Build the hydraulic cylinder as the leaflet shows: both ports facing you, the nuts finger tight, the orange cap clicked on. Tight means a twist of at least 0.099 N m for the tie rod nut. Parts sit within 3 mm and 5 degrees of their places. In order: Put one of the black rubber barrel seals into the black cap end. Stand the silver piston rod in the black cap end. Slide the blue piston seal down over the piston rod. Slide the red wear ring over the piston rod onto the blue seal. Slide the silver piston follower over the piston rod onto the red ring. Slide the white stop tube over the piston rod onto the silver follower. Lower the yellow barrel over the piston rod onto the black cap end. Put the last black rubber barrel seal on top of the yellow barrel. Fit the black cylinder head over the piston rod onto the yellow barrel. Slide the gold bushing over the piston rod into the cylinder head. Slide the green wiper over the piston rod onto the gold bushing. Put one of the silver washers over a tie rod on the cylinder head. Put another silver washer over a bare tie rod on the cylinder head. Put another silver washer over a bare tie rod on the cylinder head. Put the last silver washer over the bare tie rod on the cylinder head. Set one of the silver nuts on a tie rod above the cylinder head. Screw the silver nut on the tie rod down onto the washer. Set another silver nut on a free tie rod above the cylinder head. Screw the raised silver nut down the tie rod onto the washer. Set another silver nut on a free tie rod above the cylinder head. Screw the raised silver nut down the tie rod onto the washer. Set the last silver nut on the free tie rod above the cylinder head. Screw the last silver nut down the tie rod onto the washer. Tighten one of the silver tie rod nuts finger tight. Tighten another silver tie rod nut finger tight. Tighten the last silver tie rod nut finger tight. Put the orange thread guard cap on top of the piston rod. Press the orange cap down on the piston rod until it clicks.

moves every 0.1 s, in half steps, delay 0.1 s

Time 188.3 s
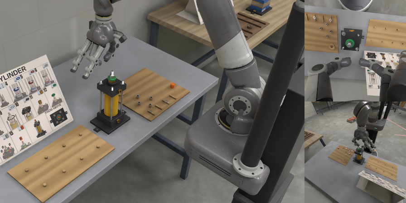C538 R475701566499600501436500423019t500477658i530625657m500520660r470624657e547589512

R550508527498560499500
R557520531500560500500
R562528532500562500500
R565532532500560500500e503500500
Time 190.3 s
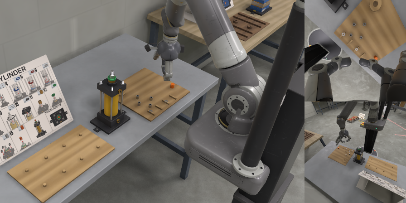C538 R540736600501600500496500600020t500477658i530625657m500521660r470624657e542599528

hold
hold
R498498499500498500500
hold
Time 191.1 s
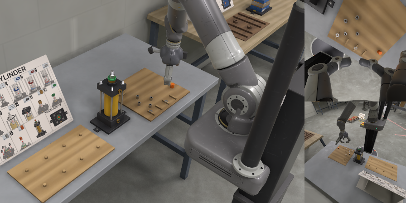C538 R544743602501600501519499598020t500477658i530625657m500521660r470624657e538604532

R505592504500556500500e457568534
R503572500502544501500e466556524
R500548500503528500500e480536515
R501524498503514500500e492516507
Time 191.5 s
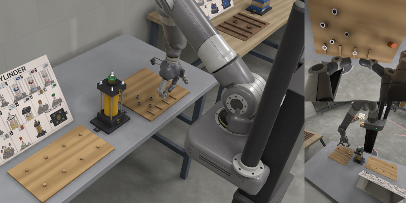C538 R545763603502600499557500582020t500477658i530625657m500521660r470624657e529618540

R501510498502506501500
hold
hold
hold
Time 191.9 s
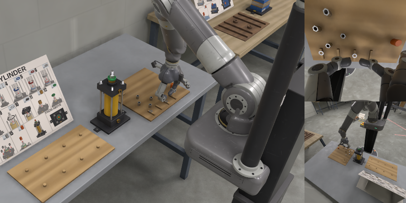C538 R545766603501600500563499578020t500477658i530625657m500521660r470624657e528621541

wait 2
R500516500
R500532500
R500532500
R500522500
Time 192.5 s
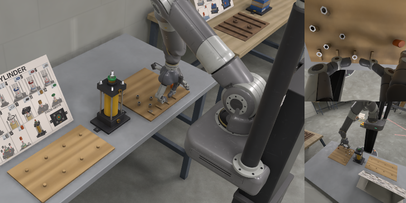C538 R545770603501600500563499578020t500477658i530625657m500521660r470624657e528623543

hold
R500502500
hold
hold
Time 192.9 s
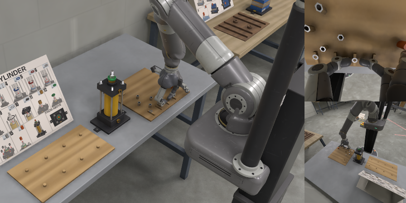C538 R545773603501600500563499578020t500477658i530625657m500521660r470624657e528625545

Rt500504500m500496500
Rt500505500m500495500
Rm500495500
Rt500504500m500495500
Rm500495500
Rt500500501m500499500
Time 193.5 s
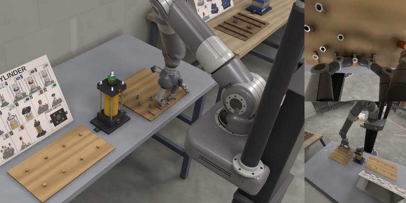C538 R545773603501600500563499578009t500482658i530625657m500515660r470624657e528625545

Rt500500499i500498502m500498498r500499501
Rt500501498i500493506m500496497r500495504
Ri500493506r500493506
Rt500502499i500492506m500496499r500492506
Ri500492506r500492506
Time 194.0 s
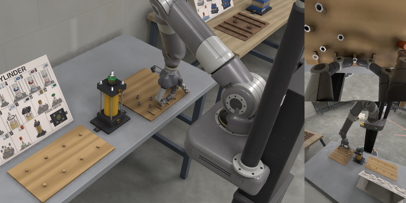C538 R545773603501600500563499578007t500483657i530620661m500513659r470620660e528625545

Ri500492506r500492506
Rt500503499i500492505r500492505
R500498500i500493505r500492505
R497482497500498500500i500494504r500492505
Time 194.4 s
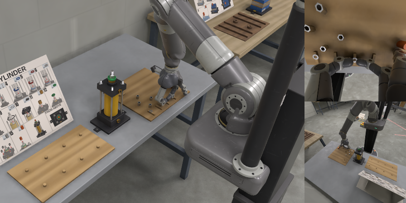C538 R545773603501600500563499578006t500483657i530611668m500512659r470611667e528625545

R491462492500492500500i500494503m500496498
R475444480500474500500i500498501r500494503
R458434466500456500500i500498501r500496502
R447426457498446499500i500496502
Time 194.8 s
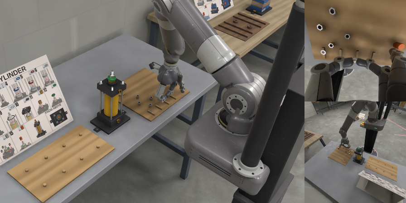C538 R542765601501600501555499584006t500483657i530604672m500513659r470602672e529618539

R440424454498442499500i500497501
R440424454498440499500i500497501
R441424452498440499500
R441422452498440499500
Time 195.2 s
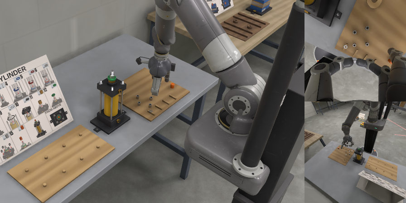C538 R530748591501600502514498599005t500483657i530600673m500512659r470600674e533604525

R438424453497440500500e529458441
R437424454496440499500e530462447
R438422455497442497500
R440424457498442499500
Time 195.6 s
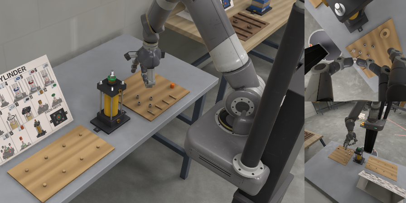C538 R516731580500600501468499595005t500483657i530600674m500512659r470600674e540593511

R438426455498440499500
R438424455498440499500
R440424454498442499500
R441426452498440499500
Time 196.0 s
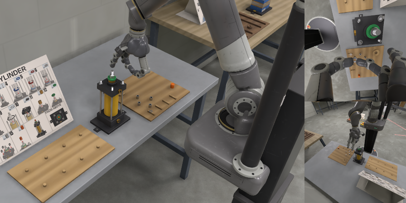C538 R503714570500600501429499570005t500483657i530600674m500512659r470600674e549586504

R442432454498440499500
R446450459498440499500
R452478464498440499500
R463516473498440499500
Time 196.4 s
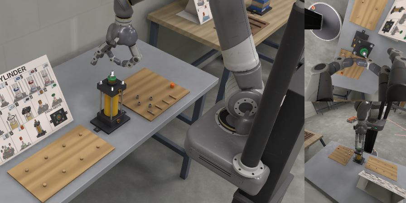C538 R491699559500600501405500530005t500483657i530600674m500512659r470600674e555583500

R475550483500442500500
R486578492500448500500
R495590496499456502500e457524514
R498574499499468502500e464520512
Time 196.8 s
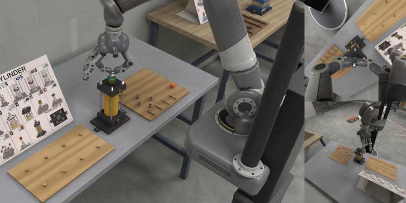C538 R485708555501600501401501485005t500483657i530600674m500512659r470600674e549586502

R500550500502480501500
R502526501502490501500
R502510501
hold
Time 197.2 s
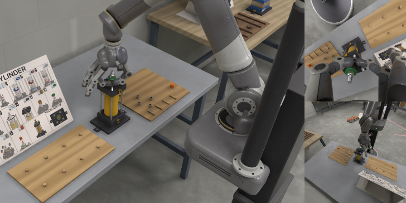C538 R484721555500600501405501468005t500483657i530600674m500512659r470600674e543590505

hold
hold
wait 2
R501502498
R503506497
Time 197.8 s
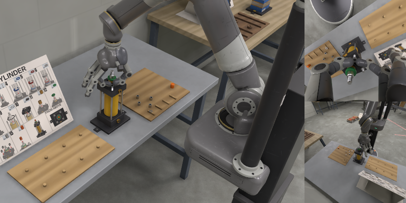C538 R484721555500600501405500468005t500483657i530600674m500512659r470600674e543590505

R503508497
R501508498
R502508501
R502510501
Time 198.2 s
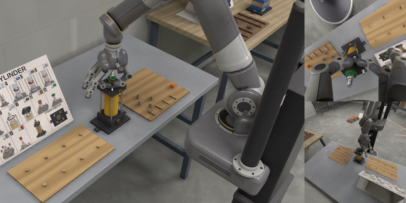C538 R485722554500600501405500468005t500483657i530600674m500512659r470600674e542590505

R500512500
R500510500
R500506500
R501504498
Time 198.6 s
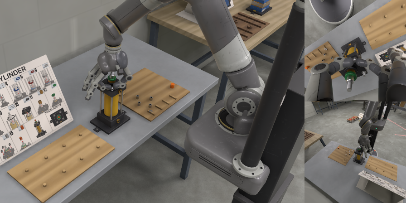C538 R485725555500600501405500468005t500483657i530600674m500512659r470600674e541591505

hold
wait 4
Rt500501500m500498500
Rt500499500m500499500
Rt500498500m500502500
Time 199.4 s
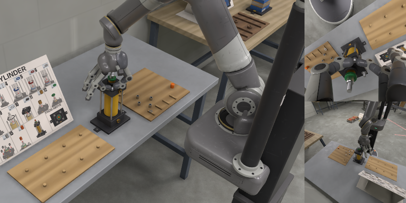C538 R485725555500600501405500468005t500483657i530600674m500512659r470600674e541591505

Rt500497500m500503500
R500500500t500496500m500505500
Rt500496500i500507496m500506500r500507496
Ri500514492r500514492
